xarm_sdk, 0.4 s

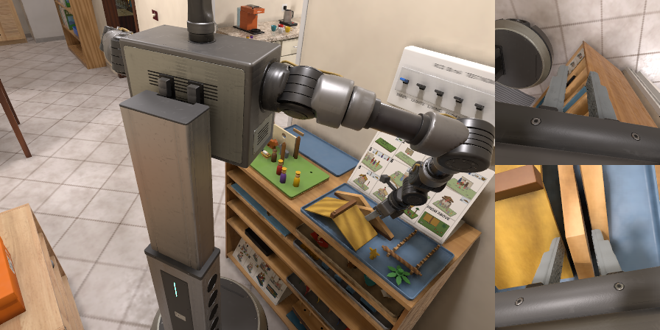R 332 -523 54, 21 40 -89, 89 -45 0, 36. L 421 381 134, 1 0 -100, 100 -4 1, 25. Base. Camera -609 -432 862, 73 33 -59, 43 -90 4
right.set_servo_cartesian([331.8, -523.1, 53.9, 179.9, -26.7, 63.1])
right.set_gripper_position(279)
left.set_servo_cartesian([421.0, 380.7, 133.8, 179.7, 0.1, 87.8])
left.set_gripper_position(191)
base.move(0.0, 0.0, 0.0)

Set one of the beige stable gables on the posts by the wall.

right.set_servo_cartesian([332.0, -523.2, 54.6, 180.0, -26.6, 63.0])
right.set_gripper_position(1)
left.set_servo_cartesian([421.4, 380.7, 133.7, 179.7, 0.1, 87.8])
